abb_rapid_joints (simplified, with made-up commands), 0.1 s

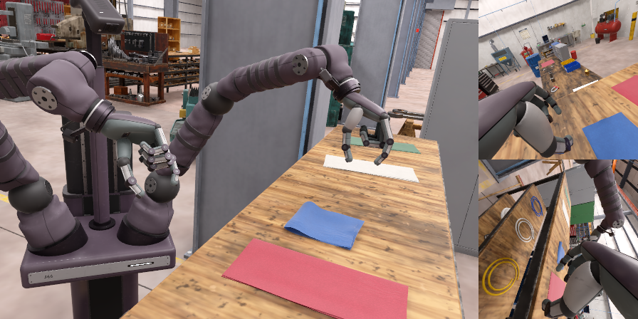R joints 5 22 59 83 -6 50 -81, 558 109 1293, 57 32 -75, -41 91 8, 37, tips 15 5 140, 15 78 141, 6 35 80, -9 32 70, -22 32 63. L joints 33 9 23 59 -30 62 31, 575 563 1335, 28 -15 -95, -71 -70 -10, 26, tips 15 -12 140, 15 -72 141, 7 -35 80, -9 -32 70, -22 -32 63. Torso joints 505. Camera 1225 18 1575, -89 34 -32, 33 94 7
T_ROB_R: MoveAbsJ [4.8,22.0,58.7,82.8,-6.3,50.0,-80.9], v10, fine, tool0;
T_ROB_R: g_MoveTo 36.8;
T_ROB_R: Set_thumb [14.9,4.9,139.8];
T_ROB_R: Set_index [15.0,78.3,140.6];
T_ROB_R: Set_middle [6.4,35.2,79.6];
T_ROB_R: Set_ring [-8.9,32.2,70.1];
T_ROB_R: Set_little [-22.4,31.7,62.7];
T_ROB_L: MoveAbsJ [33.2,9.0,23.1,58.9,-29.6,61.8,31.5], v10, fine, tool0;
T_ROB_L: g_MoveTo 26.4;
T_ROB_L: Set_thumb [15.3,-11.9,139.8];
T_ROB_L: Set_index [15.0,-72.0,140.7];
T_ROB_L: Set_middle [6.9,-34.6,80.1];
T_ROB_L: Set_ring [-8.9,-31.8,70.3];
T_ROB_L: Set_little [-22.4,-31.6,62.6];
Set_torso [505.4];

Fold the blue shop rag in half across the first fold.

T_ROB_R: g_MoveTo 36.5;
T_ROB_R: Set_thumb [14.9,5.2,139.8];
T_ROB_R: Set_index [15.2,78.5,140.0];
T_ROB_R: Set_middle [6.9,35.4,79.8];
T_ROB_R: Set_ring [-8.9,32.0,70.6];
T_ROB_R: Set_little [-22.4,31.7,62.8];
T_ROB_L: MoveAbsJ [38.1,5.3,22.3,61.2,-17.7,59.4,27.0], v200, fine, tool0;
T_ROB_L: g_MoveTo 26.6;
T_ROB_L: Set_thumb [15.0,-11.5,139.8];
T_ROB_L: Set_index [15.0,-72.2,141.2];
T_ROB_L: Set_middle [6.9,-34.6,80.3];
T_ROB_L: Set_ring [-8.9,-32.3,69.9];
T_ROB_L: Set_little [-22.4,-32.0,62.0];
